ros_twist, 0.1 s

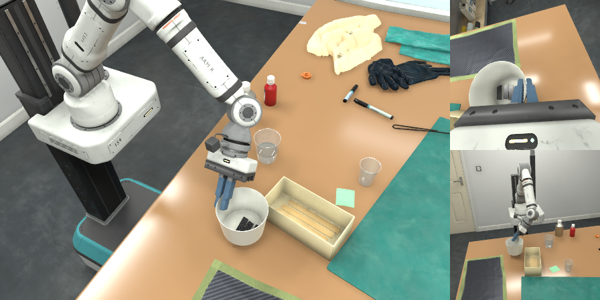R 614 -148 105, 5 -65 -76, -99 6 -11, 6. Camera 909 -559 832, -37 57 -73, 87 49 -7

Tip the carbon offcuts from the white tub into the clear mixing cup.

twist: {linear: {x: -0.005, y: 0.006, z: 0.227}, angular: {x: 0.00, y: 0.00, z: 0.00}}
gripper: {position: 0.000}
